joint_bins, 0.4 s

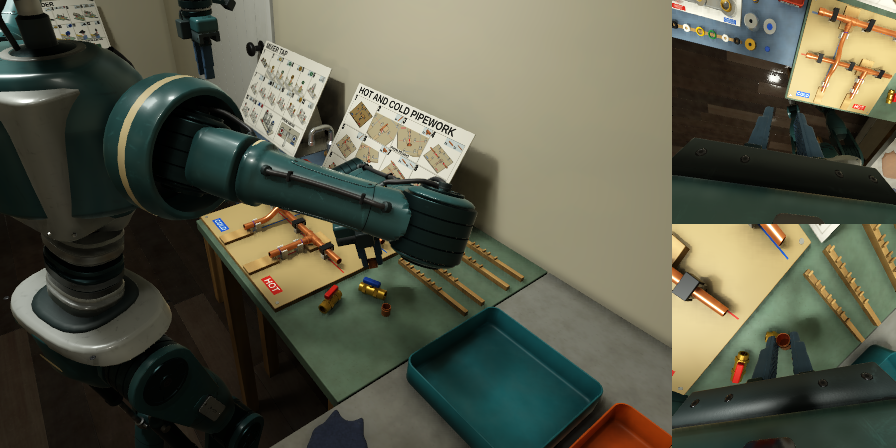R joints 57 77 -84 127 52 -73 24, 358 -341 82, 21 -14 -97, 52 -82 23, 19. L joints 131 34 -117 99 -58 84 32, 444 151 363, 0 0 -100, -40 -92 0, 30. Torso joints 468. Base. Camera -301 -658 683, 70 43 -58, 53 -85 1

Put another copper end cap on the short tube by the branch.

144 79 126 102 150 67 100 0 128 128 128 128 128 128 128 70 128 128 128 128
